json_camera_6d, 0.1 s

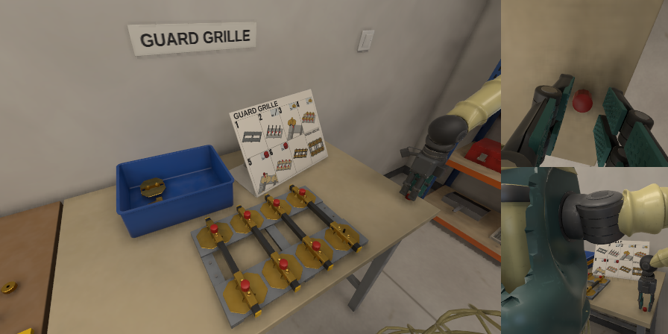R 561 82 790, -1 81 58, 87 -28 41, 33. Base. Camera 555, 1 -81 -58
{"arm": {"position": [0.561, 0.082, 0.790], "rotation": [-0.501, -0.509, 0.700, 0.865, -0.284, 0.413], "gripper": 0.033}, "base": [0.000, 0.000, 0.000]}

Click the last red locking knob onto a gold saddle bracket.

{"arm": {"position": [0.561, 0.088, 0.794], "rotation": [-0.501, -0.511, 0.698, 0.865, -0.284, 0.413], "gripper": 0.033}, "base": [0.000, 0.000, 0.000]}
